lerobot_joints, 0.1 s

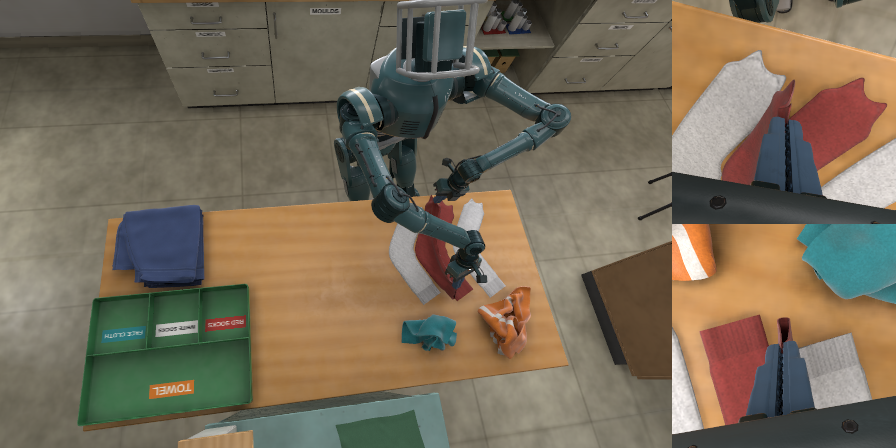R joints 96 15 -118 71 -100 62 -120, 623 -113 112, 38 -13 -92, 1 -99 14, 2. L joints 97 23 -111 118 -89 61 70, 326 14 111, -7 -17 -98, 37 91 -18, 2. Torso joints 413. Base. Camera 634 -704 1323, -30 25 -92, 48 87 8
{"right_j1.pos": 96.2, "right_j2.pos": 15.0, "right_j3.pos": -117.8, "right_j4.pos": 70.7, "right_j5.pos": -100.2, "right_j6.pos": 61.5, "right_j7.pos": -120.2, "right_grip.pos": 2, "left_j1.pos": 96.9, "left_j2.pos": 22.9, "left_j3.pos": -111.2, "left_j4.pos": 117.7, "left_j5.pos": -89.1, "left_j6.pos": 60.8, "left_j7.pos": 70.4, "left_grip.pos": 2, "t1.pos": 412.6, "forward.pos": 0.0, "left.pos": 0.0, "turn_left.pos": 0.0}

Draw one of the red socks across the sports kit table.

{"right_j1.pos": 93.9, "right_j2.pos": 10.5, "right_j3.pos": -119.0, "right_j4.pos": 66.5, "right_j5.pos": -102.6, "right_j6.pos": 61.1, "right_j7.pos": -118.7, "right_grip.pos": 0, "left_j1.pos": 94.4, "left_j2.pos": 27.7, "left_j3.pos": -112.7, "left_j4.pos": 117.6, "left_j5.pos": -90.7, "left_j6.pos": 57.9, "left_j7.pos": 65.7, "left_grip.pos": 0, "t1.pos": 412.6, "forward.pos": 0.0, "left.pos": -0.1, "turn_left.pos": 0.0}
